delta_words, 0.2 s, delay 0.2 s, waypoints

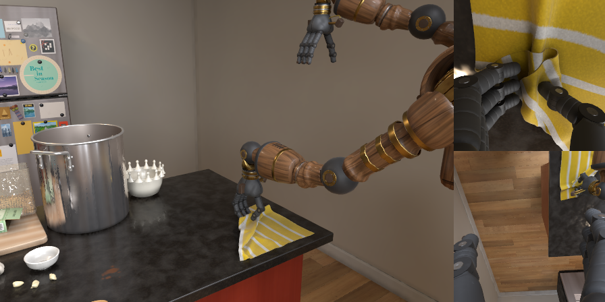R 323 54 1328, 0 100 0, -83 0 -56, 126, tips 0 -75 145, 23 74 147, 0 74 147, -23 74 147. L 76 584 1181, -2 100 3, 72 3 -69, 21, tips 0 20 142, 23 -19 145, 0 -19 145, -23 -19 145. Camera 1514, 0 28 96, 100 0 0

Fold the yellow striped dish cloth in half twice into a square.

R right 0 L left 2 tipaway 0 open 7t500507503i500497502m500496502r500497502
